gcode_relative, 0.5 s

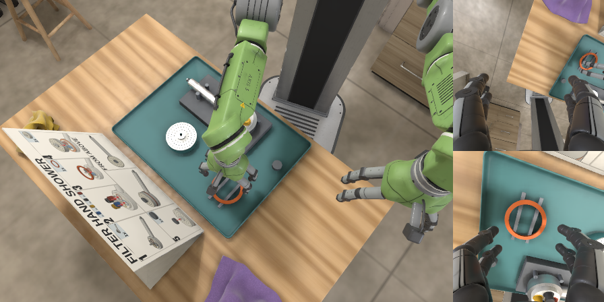R 617 -123 63, -2 0 -100, -6 -100 1, 97, tips 19 -57 146, 18 56 147, -18 57 147, -18 -57 147. L 633 189 294, 0 0 -100, 0 -100 0, 126, tips 18 74 147, 18 -74 147, -18 -74 147, -18 74 147. Base. Camera 869 -19 887, -35 -15 -92, -37 93 -1

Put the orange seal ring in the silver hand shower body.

T1 G91 G1 X14.4 Y2.2 Z-14.7 A0.2 B-0.2 C0.9 S97.1
T2 G91 G1 X-0.4 Y0.1 Z0.3
